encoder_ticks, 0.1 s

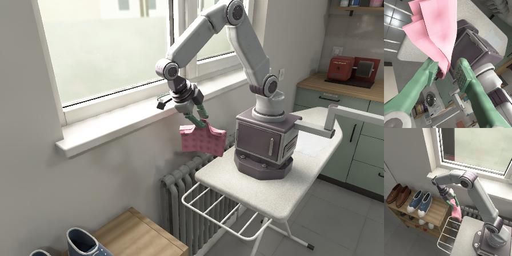R joints 14 33 96 -3 87 59, 301 -89 1159, -57 9 -82, -79 -34 52, 19. Camera 898 375 1490, -69 -58 -43, -64 76 0
2211,2420,3140,2010,3033,2716,19

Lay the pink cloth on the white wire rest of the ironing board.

2219,2408,3249,2062,2937,2783,0
